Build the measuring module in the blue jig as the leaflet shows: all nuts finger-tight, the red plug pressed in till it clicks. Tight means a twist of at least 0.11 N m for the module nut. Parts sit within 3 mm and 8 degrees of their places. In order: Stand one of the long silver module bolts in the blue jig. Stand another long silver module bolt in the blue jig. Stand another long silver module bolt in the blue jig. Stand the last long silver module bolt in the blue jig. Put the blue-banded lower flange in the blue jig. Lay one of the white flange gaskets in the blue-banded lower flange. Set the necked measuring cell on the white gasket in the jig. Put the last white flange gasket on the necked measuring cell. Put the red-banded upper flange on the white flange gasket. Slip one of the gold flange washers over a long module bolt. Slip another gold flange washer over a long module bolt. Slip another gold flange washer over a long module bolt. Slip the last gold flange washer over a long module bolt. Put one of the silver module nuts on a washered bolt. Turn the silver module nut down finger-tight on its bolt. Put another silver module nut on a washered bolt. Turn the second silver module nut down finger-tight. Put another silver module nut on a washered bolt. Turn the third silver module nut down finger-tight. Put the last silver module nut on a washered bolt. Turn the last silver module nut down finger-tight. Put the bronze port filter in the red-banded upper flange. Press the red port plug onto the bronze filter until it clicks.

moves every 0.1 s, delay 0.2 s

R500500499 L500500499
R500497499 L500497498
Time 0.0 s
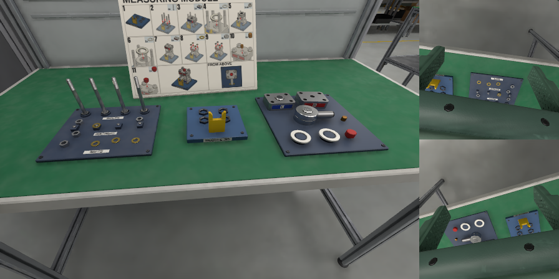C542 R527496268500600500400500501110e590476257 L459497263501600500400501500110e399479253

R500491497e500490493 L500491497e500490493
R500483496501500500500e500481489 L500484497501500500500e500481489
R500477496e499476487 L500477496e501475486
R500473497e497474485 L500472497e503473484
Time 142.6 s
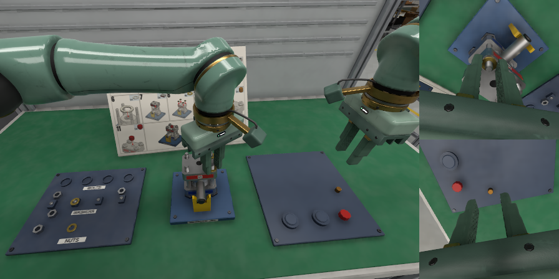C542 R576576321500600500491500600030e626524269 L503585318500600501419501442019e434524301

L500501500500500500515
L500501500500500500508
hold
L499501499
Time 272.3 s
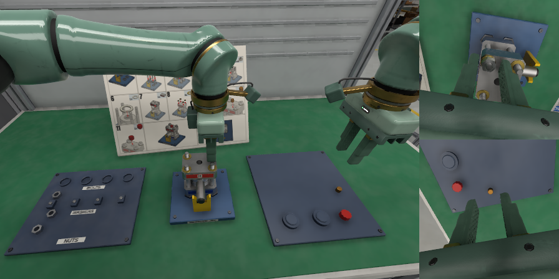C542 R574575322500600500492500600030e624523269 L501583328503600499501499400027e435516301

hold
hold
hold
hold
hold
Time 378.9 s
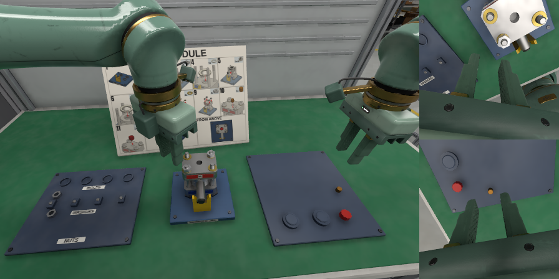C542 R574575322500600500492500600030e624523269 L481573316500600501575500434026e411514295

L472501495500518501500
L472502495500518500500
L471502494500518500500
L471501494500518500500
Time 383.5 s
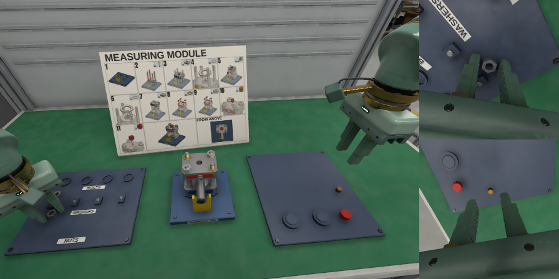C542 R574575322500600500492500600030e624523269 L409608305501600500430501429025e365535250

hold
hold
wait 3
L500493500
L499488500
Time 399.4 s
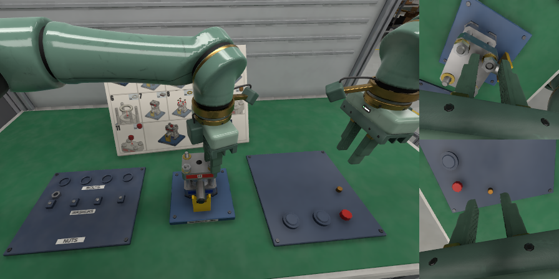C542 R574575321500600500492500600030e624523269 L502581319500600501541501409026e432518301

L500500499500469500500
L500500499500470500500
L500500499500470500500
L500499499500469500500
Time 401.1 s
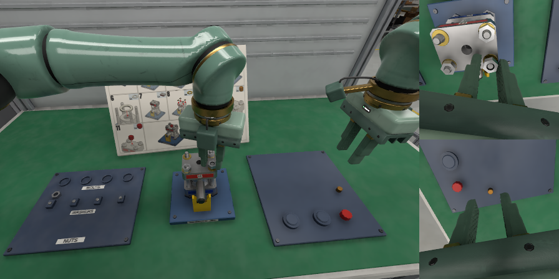C542 R574575321500600500492500600030e624523269 L502581319499600500596501473017e432521302

hold
L499500500500500500495
L499500500500500500504
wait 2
L500500499
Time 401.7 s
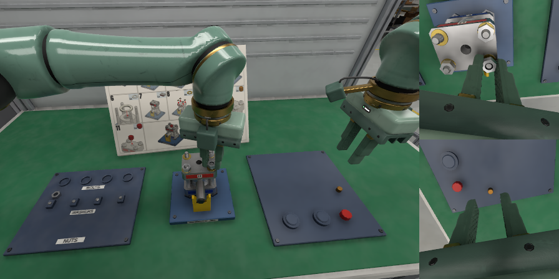C542 R574575321500600500492500600030e624523269 L502581319499600500596501473016e431521302

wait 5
L500499500
hold
hold
hold
L500499499501506500500
L500499499501522500500
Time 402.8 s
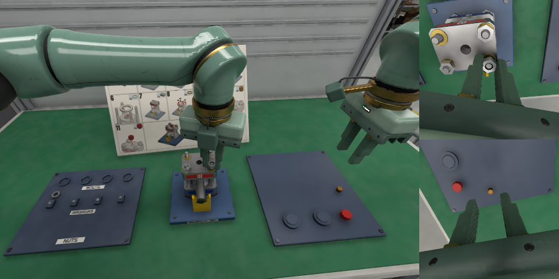C542 R574575321500600500492500600030e624523269 L502581319499600500596501473016e432521302

L500499500500535500500
L499499500500539500500
L499499499500540500500
L499499499500540500500
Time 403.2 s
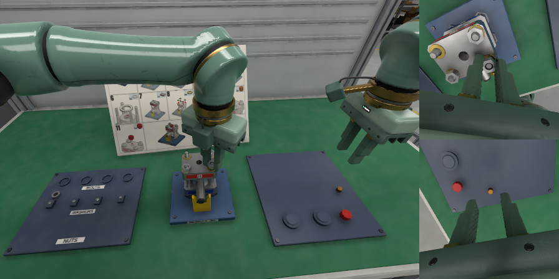C542 R574575321500600500492500600030e624523269 L502581319499600500581501441016e432520302

L499499500500540500500
L500499500500540500500
L500499499500540500500
L500499499500540500500
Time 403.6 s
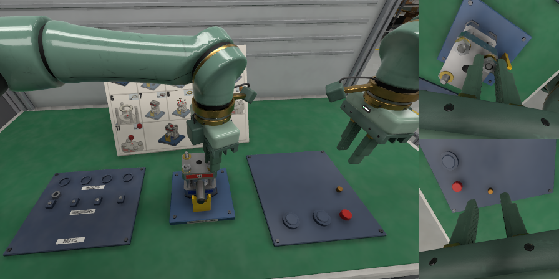C542 R574575321500600500492500600030e624523269 L502581319500600501533501406016e432518301

L499499499500540500500
L499499499500540500500
L500499499500539500500
L500499500500539500500
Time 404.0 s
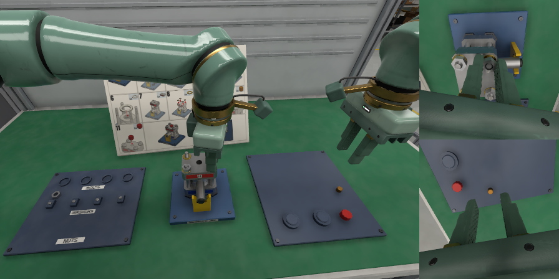C542 R574575321500600500492500600030e624523269 L502581319501600501474502403016e432516301

L500499500500540500500
L499499499500540500500
L499499499500540500500
L499499499499540500500
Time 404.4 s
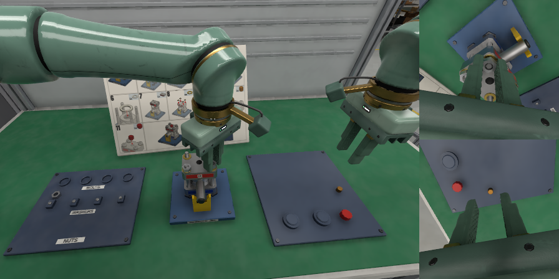C542 R574575321500600500492500600030e624523269 L502581319501600501425502434016e432515300

L499499499499540500500
L500499499500540500500
L500499499500540500500
L500499499500534500500
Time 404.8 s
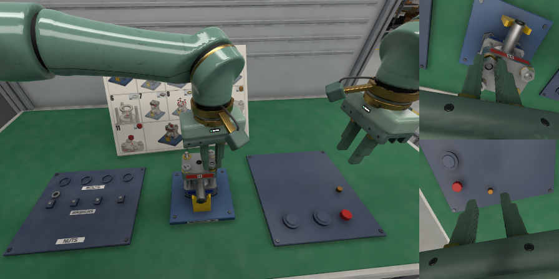C542 R574575321500600500492500600030e624523269 L501581319502600499401502488016e432514300

L500499500500518500500
L500499499500505500500
hold
hold
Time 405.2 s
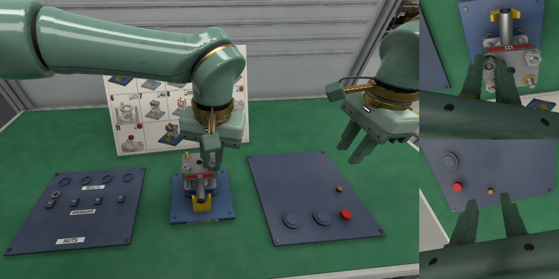C542 R574575321500600500492500600030e624523269 L502581319501600499404502527016e433513300

L500499499500500500515
L500499499500500500510
hold
L500500500
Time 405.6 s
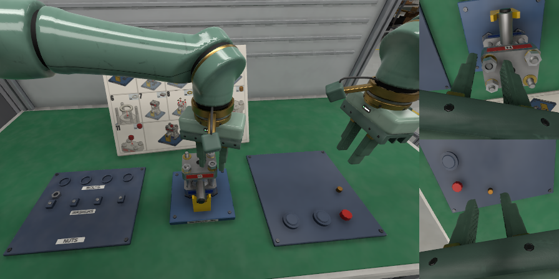C542 R574575321500600500492500600030e624523269 L502581319501600499404501527028e433513300

hold
hold
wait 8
L499500499500495500500
L499500499500483500500
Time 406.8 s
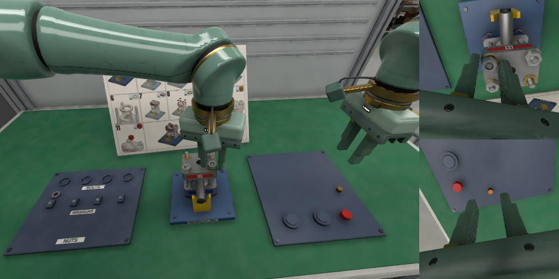C542 R574575321500600500492500600030e624523269 L502581319501600499404502527026e433513300

L500499500500473500500
L500499500500470500500
L500499500500469500500
L499500499500469500500
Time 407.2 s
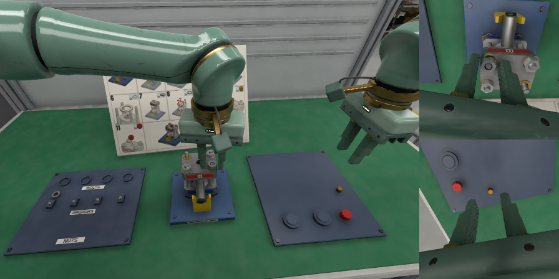C542 R574575321500600500492500600030e624523269 L501581319501600499400502505026e433513300

L500500500500469500500
L500499500500469500500
L500499500500469500500
L500499499500469500500
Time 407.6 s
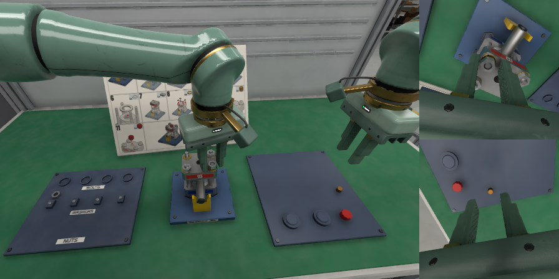C542 R574575321500600500492500600030e624523269 L501581319501600500409501459026e432514300

L500499499500469500500
L500500499500470500500
L500500500500470500500
L500500500501469500500
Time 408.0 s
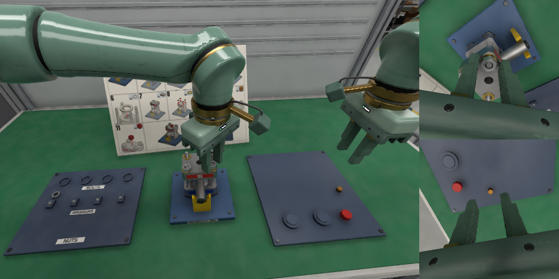C542 R574575321500600500492500600030e624523269 L501581319501600500437501422026e432515300

L500500499501469500500
L500499499500469500500
L500499500500469500500
L500499500500469500500
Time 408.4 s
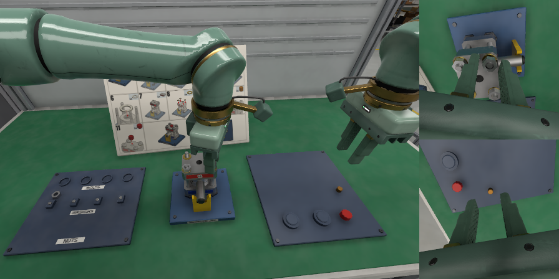C542 R574575321500600500492500600030e624523269 L502581319501600501478502402026e432516301

L500500499500469500500
L500500499500469500500
L500500499500469500500
L500499500500469500500
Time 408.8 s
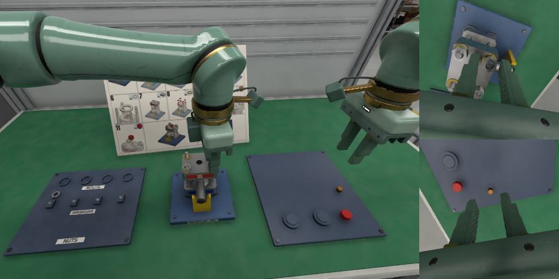C542 R574575321500600500492500600030e624523269 L502581319500600501524501403026e432517301

L499499500500469500500
L499500499500469500500
L500500499500470500500
L500499499500470500500
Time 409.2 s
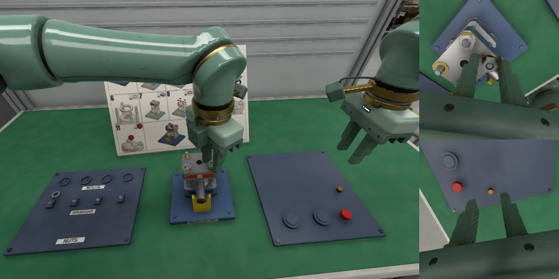C542 R574575321500600500492500600030e624523269 L502581319500600501565501424026e432518301

L500499499500469501500
L500500499500474501500
L500500500500486500500
hold
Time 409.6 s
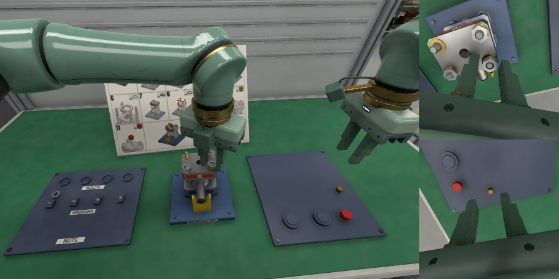C542 R574575321500600500492500600030e624523269 L502581319499600501592501461026e432519302

hold
L500499499500500500500
hold
hold
L500500499
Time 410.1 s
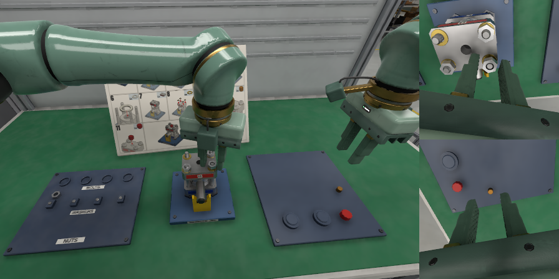C542 R574575321500600500492500600030e624523269 L502581319499600500596501474026e432519302

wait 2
L500499499500500500495
hold
L500499499500500500495
hold
L500500500500500500495
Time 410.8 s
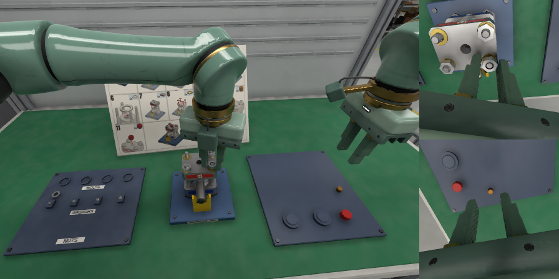C542 R574575321500600500492500600030e624523269 L502581319499600500596501473021e432519302

hold
L500500500500500500495
L500500500500500500504
hold
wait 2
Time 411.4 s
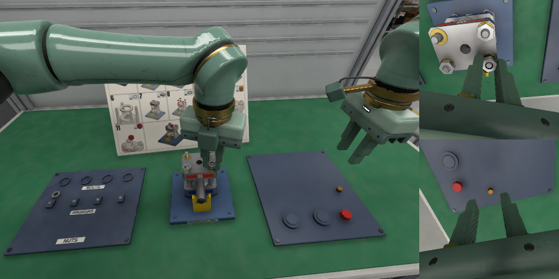C542 R574575321500600500492500600030e624523269 L502581319499600500596501473016e432519302

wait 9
L500500499500506500500
L500500499500522500500
L500500499500535500500
L499500499500539499500
L499500499500540499500
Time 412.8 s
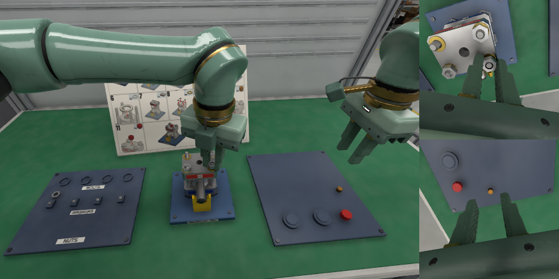C542 R574575321500600500492500600030e624523269 L502581319498600500589501453016e432519302

L500500499500540500500
L500500499500540500500
L500499500500540500500
L500499500500540500500
